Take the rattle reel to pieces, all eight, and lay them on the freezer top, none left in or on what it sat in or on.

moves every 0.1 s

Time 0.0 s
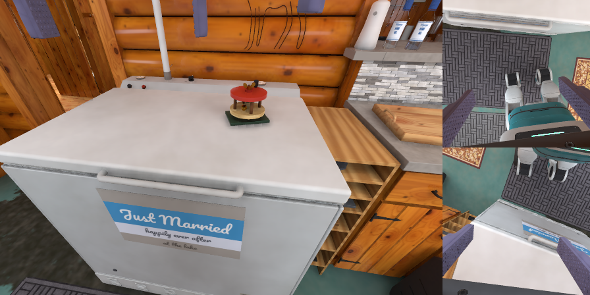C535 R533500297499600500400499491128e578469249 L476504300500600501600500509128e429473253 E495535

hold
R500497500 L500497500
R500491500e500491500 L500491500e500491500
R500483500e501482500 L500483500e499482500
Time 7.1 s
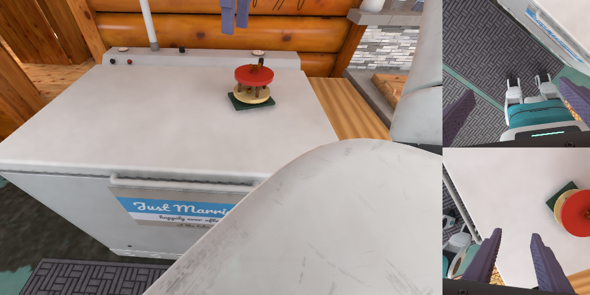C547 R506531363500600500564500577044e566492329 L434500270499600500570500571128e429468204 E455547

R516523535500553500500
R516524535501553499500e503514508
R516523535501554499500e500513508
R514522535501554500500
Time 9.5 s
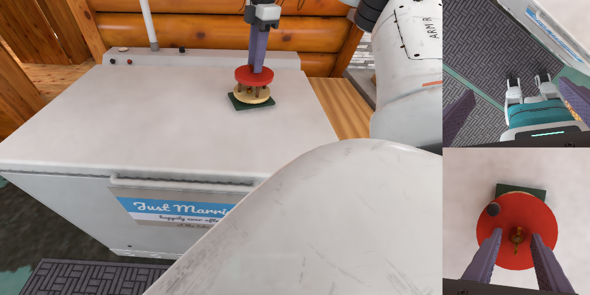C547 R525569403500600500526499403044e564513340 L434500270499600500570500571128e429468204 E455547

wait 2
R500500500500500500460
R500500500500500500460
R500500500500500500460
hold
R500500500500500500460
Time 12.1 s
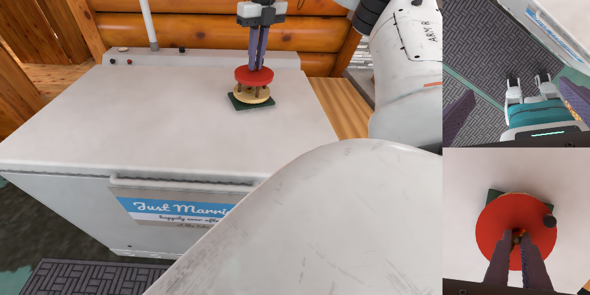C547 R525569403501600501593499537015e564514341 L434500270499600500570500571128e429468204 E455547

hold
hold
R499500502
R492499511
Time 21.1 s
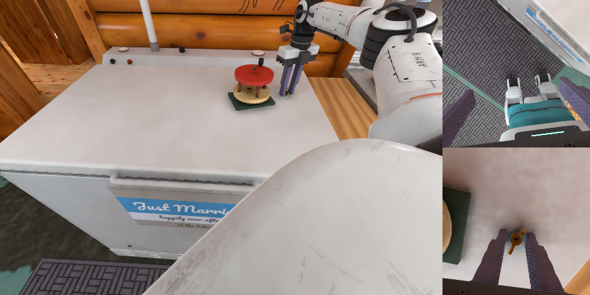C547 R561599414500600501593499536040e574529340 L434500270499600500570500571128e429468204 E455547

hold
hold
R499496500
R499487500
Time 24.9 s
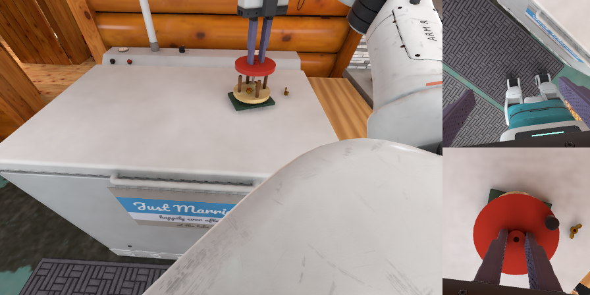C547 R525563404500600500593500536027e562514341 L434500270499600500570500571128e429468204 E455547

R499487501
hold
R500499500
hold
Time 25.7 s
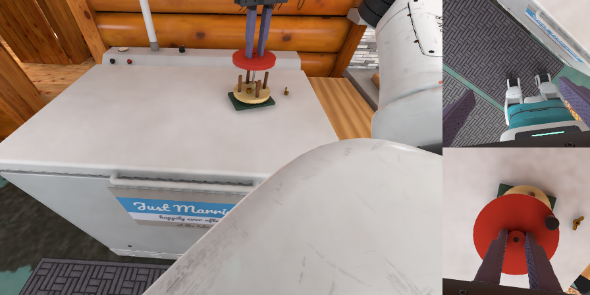C547 R522556396501600502593499536027e565512339 L434500270499600500570500571128e429468204 E455547

R483504452
R482518452
R482527454498500501500
R483535459
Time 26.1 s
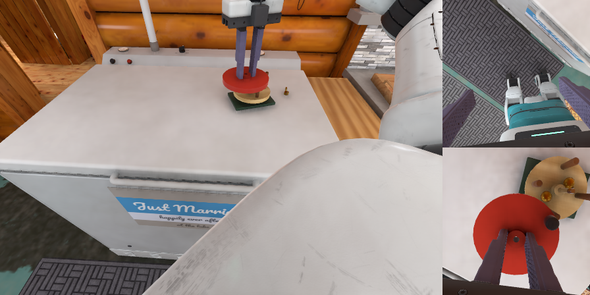C547 R515563378501600502593499536027e575515337 L434500270500600500570500571128e429468204 E455547

R485541465
R490548471
R494551477e510513498
R496546485
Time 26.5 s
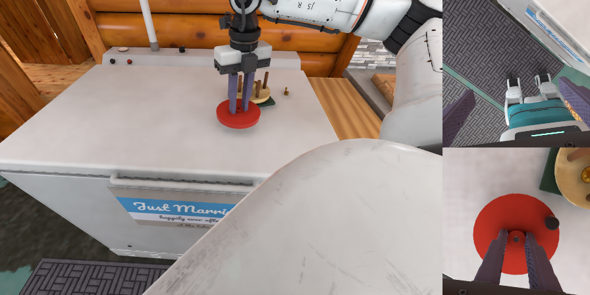C547 R510586364500600501593499536027e580522336 L434500270499600500570500571128e429468204 E455547

R497537493
R498526497
R499516499
R500507499
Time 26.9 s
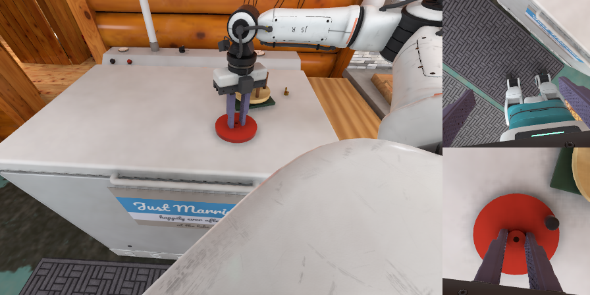C547 R510596363500600500593500536027e580525337 L434500270499600500570500571128e429468204 E455547

hold
hold
R500501500500500500514
R500501500500500500511
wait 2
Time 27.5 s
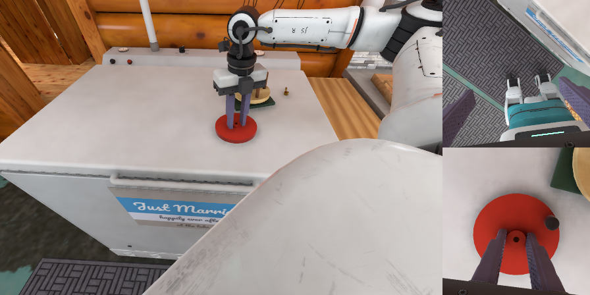C547 R510596363500600501593500536038e580525337 L434500270499600500570500571128e429468204 E455547

hold
hold
R500499500
R500491500
R500481503501500500500
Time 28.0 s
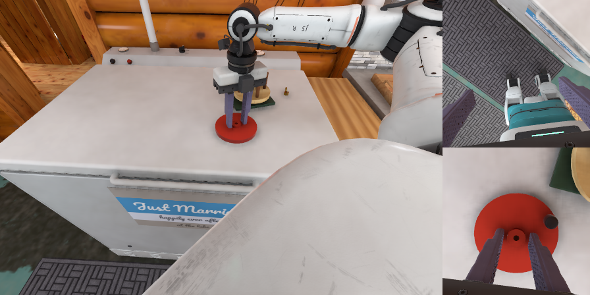C547 R510594363500600501593500536038e580525337 L434500270499600500570500571128e429468204 E455547

R502471517508503501500
R504466532516505503500
R505466541523507504500
R505467546527508505500
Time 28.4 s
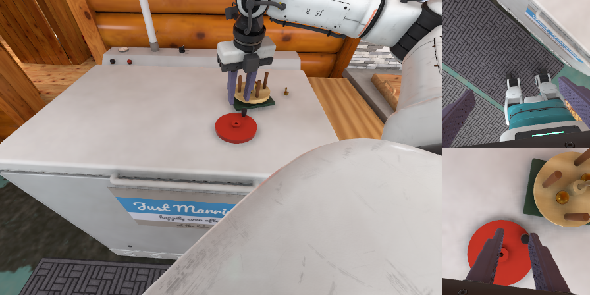C547 R511579377496596527596496528038e583524335 L434500270499600500570500571128e429468204 E455547

R505468546528508507500
R506469543528507507500
R506471541527506507500
R506474536524505507500
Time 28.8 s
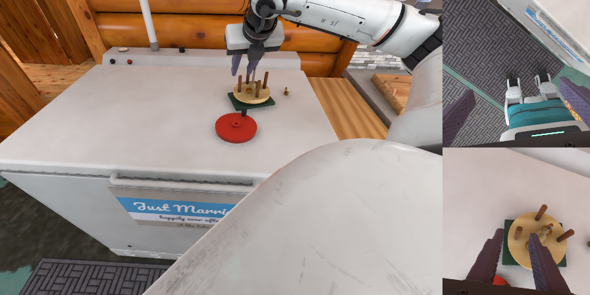C547 R514566396491577563599498516038e589529332 L434500270500600500570500571128e429468204 E455547

R504485521515503505500
R501495507
hold
hold
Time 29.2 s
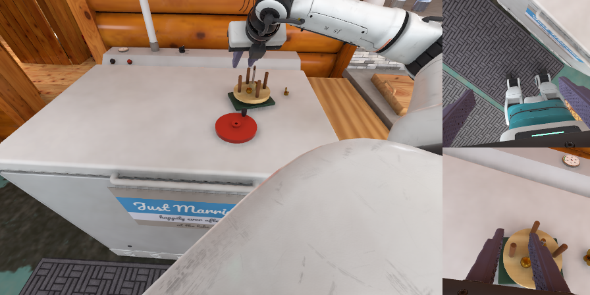C547 R514563399490571570599500515038e591531330 L434500270499600500570500571128e429468204 E455547

hold
hold
R501501500
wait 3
R499513500500501500490
R499526501
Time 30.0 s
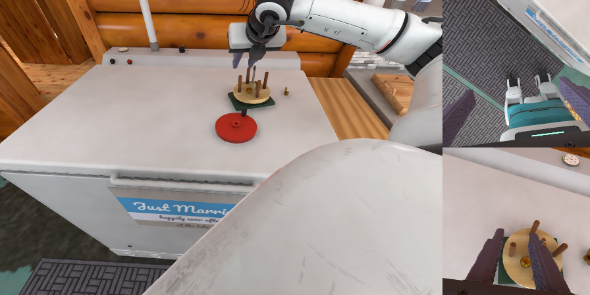C547 R514566399490571570599500514038e592531330 L434500270499600500570500571128e429468204 E455547

R499530501
R499527500
R499522500
R499515500
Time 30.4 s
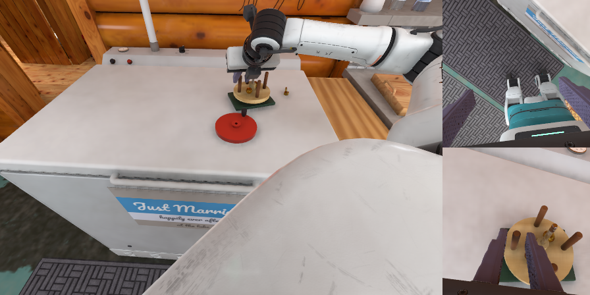C547 R514578400491571570599500514028e592533330 L434500270499600500570500571128e429468204 E455547

R499507500
hold
R500500500
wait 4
R500499500
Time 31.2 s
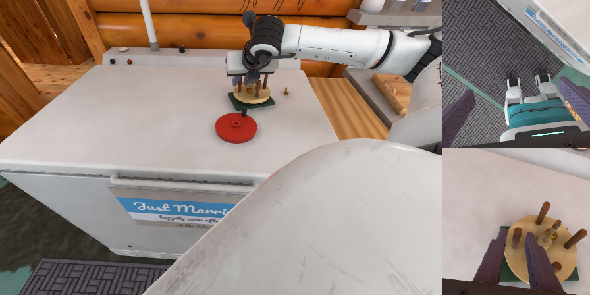C547 R514579400490571570599500514028e592533330 L434500270499600500570500571128e429468204 E455547

hold
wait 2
R500500500500500500472
hold
hold
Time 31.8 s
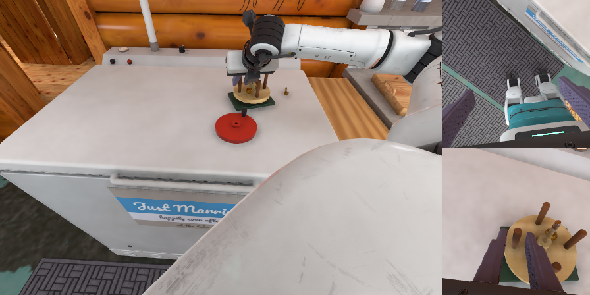C547 R514579400490571570599500514020e592533330 L434500270499600500570500571128e429468204 E455547

hold
hold
hold
R500498501
R500494501
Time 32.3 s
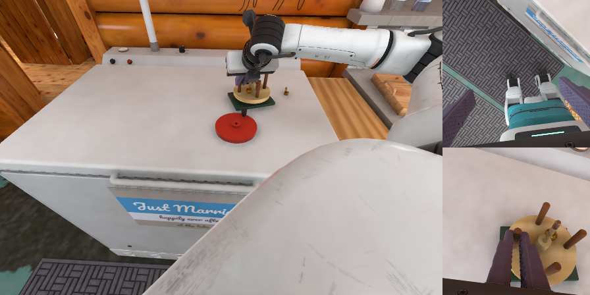C547 R514579400490571570599500514011e592533330 L434500270499600500570500571128e429468204 E455547

R499487500
R499482500
R500484500
hold
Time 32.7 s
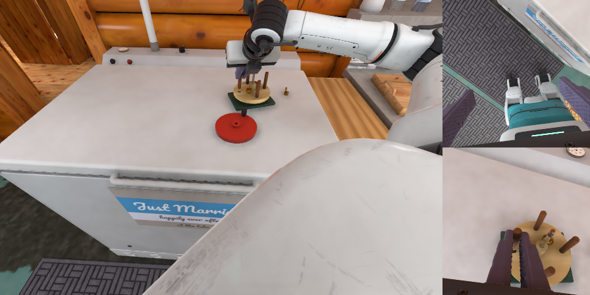C547 R513573400490571570599500514011e592532330 L434500270499600500570500571128e429468204 E455547

R500498500
hold
hold
R486501499503483484500
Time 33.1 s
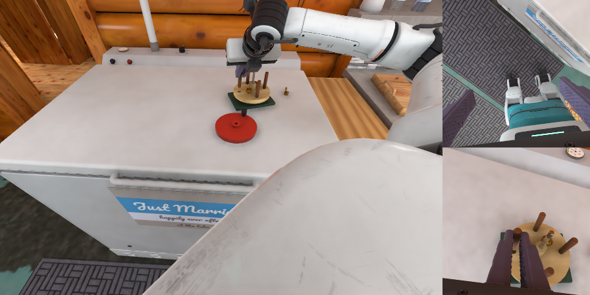C547 R513572400490571570599497517011e591532331 L434500270499600500570500571128e429468204 E455547

R472502499505467468500e478481513
R465506499505462462500e469478517
R464508500505462462500e467480516
R465513500505461462500e466482514
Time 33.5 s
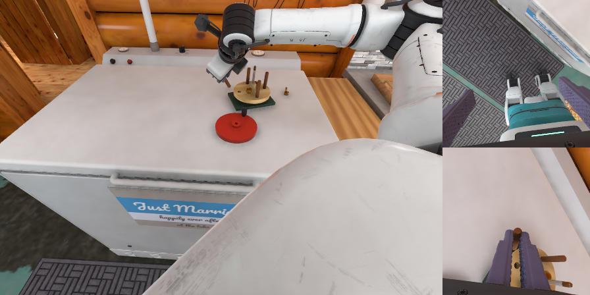C547 R498575400491570570557446562011e580524337 L434500270499600500570500571128e429468204 E455547

R465513501506460462500e468488512
R465513501506460462500e466492511
R466514501505461461500
R466514501505461461500e463496509
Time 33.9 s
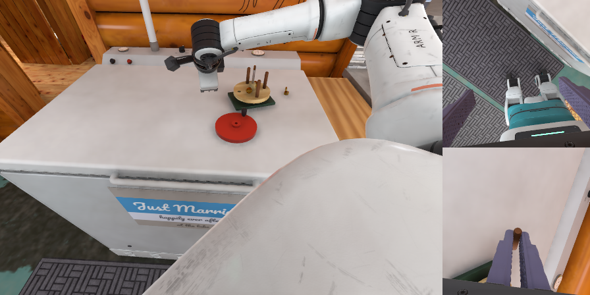C547 R482581400490570571478429567011e564518342 L434500270499600500570500571128e429468204 E455547

R465513500505460462500
R466514500505460462500
R467514499505461462500e464499503
R467517499505461462500e464502502
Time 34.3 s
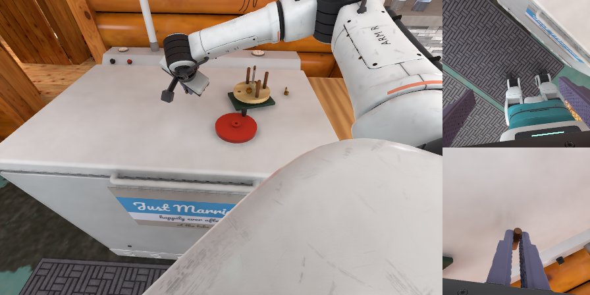C547 R467587400489571570413459528011e548517344 L434500270499600500570500571128e429468204 E455547

R468518499505462463500e465505501
R471519500505468469500e469508500
R476519500504477477500e473510499
R484515500502487488500
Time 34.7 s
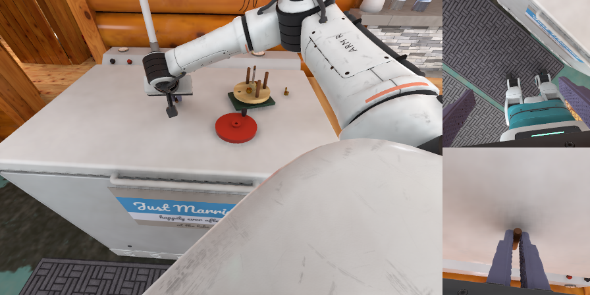C547 R457595400490571570401497489011e533521344 L434500270499600500570500571128e429468204 E455547

R492511500
R498507500500499500500
hold
hold
hold
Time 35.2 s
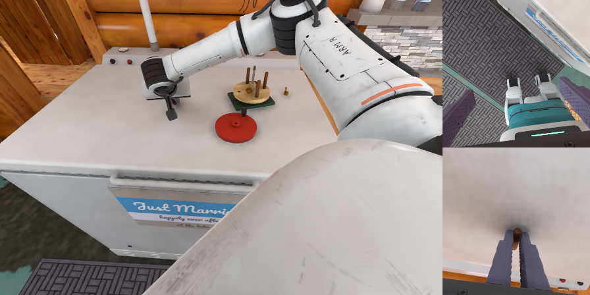C547 R454597400489570570401500485011e531522344 L434500270499600500570500571128e429468204 E455547

R501503500499500500517
hold
hold
hold
hold
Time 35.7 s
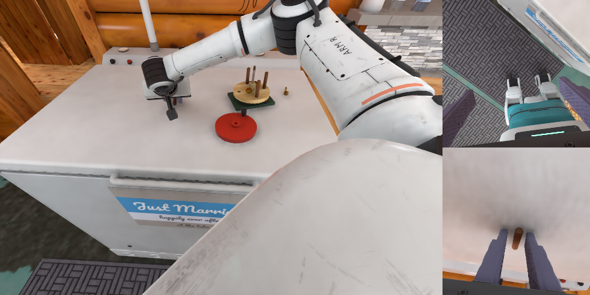C547 R455597400489571570401500485027e531522344 L434500270499600500570500571128e429468204 E455547

hold
R499498499
R500490499
R511478502499504500500
R531471506497510500500
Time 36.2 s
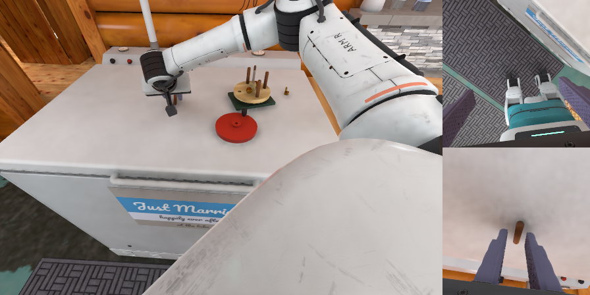C547 R457593400491571570401500487028e533520343 L434500270500600500570500571128e429468204 E455547

R545471509495515501500
R551476511495520501500
R552478512496522500500
R552478513497523499500
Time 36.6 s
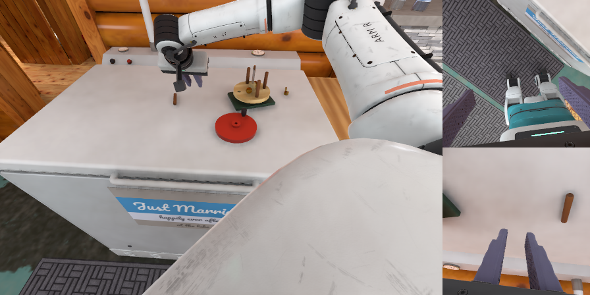C547 R477582405508576565401499514028e543515343 L434500270500600500570500571128e429468204 E455547

R553478514499523499500
R554478513500523499500e511491497
R554478512501523498500
R554477512503523497500
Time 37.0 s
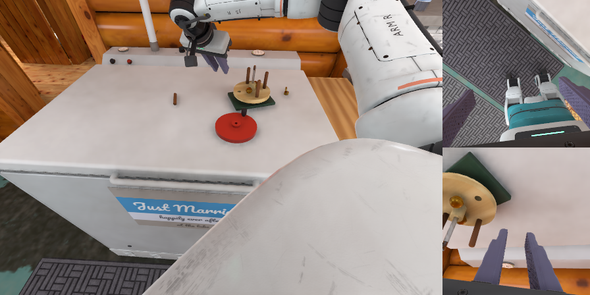C547 R501572410530576558411500546028e549512342 L434500270499600500570500571128e429468204 E455547

R551479511504521497500
R547482509504519497500
R534487506503514497500
R515493503502507498500
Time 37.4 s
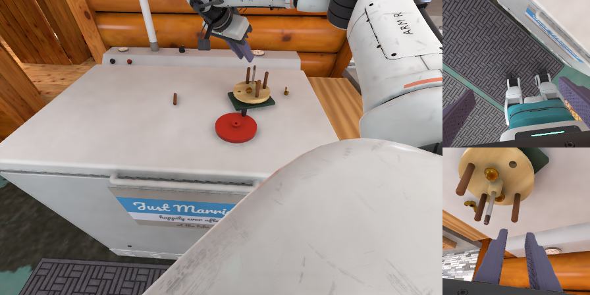C547 R520564414548572551427500569028e552511342 L434500270499600500570500571128e429468204 E455547

hold
hold
R500501500
hold
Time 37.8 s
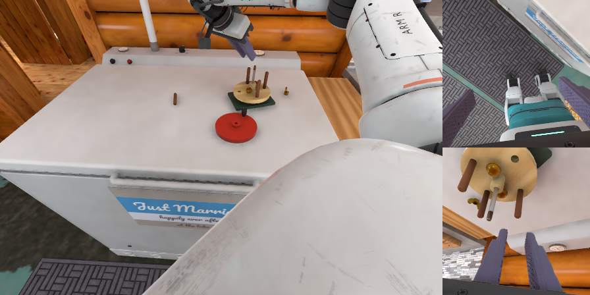C547 R521563415549571550429500570028e551511342 L434500270499600500570500571128e429468204 E455547

hold
R500501500
hold
hold
hold
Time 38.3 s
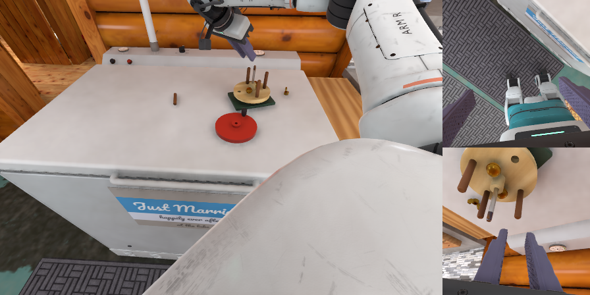C547 R521564415549571551428500570028e552511342 L434500270499600500570500571128e429468204 E455547

R500513500
R500526500
R501531500
R501527500
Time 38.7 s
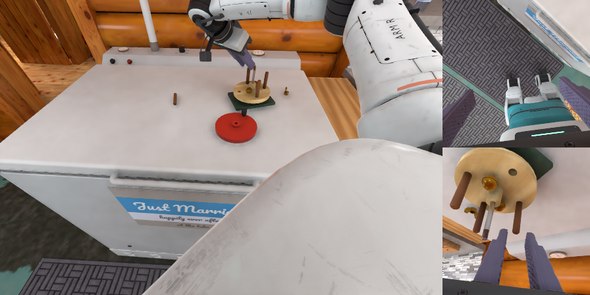C547 R521573415549571550429500570028e552515343 L434500270499600500570500571128e429468204 E455547

R500520500
R500514500
R500507500
hold
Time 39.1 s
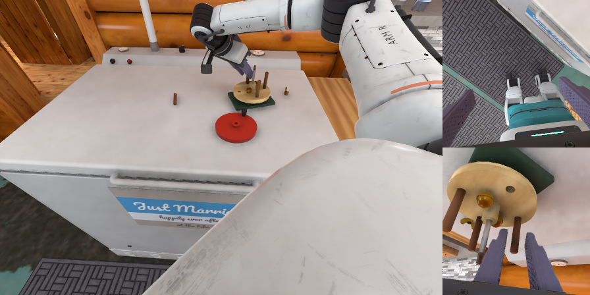C547 R521579415549571551429500570028e551517344 L434500270499600500570500571128e429468204 E455547

hold
R499500500
hold
R500500500500500500472
hold
